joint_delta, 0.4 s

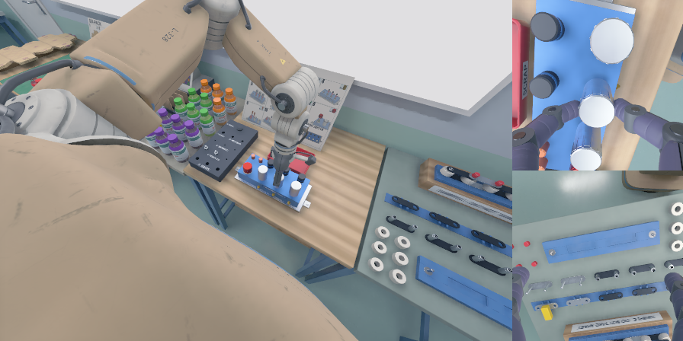R joints 132 3 136 76 53 51 102, 452 -433 275, 0 0 -100, 0 100 0, 126, tips 0 -74 146, 0 74 147. L joints 105 24 -128 110 -56 2 -162, 355 222 68, 0 0 -100, -90 -44 0, 26, tips 0 21 145, 0 -21 146. Torso joints 608. Base. Head 44 55. Camera 70 50 576, 41 40 -82, 70 -72 0

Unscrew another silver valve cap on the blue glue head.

R500500500501500500500500 L493504513499487498592485t500466481i500548468
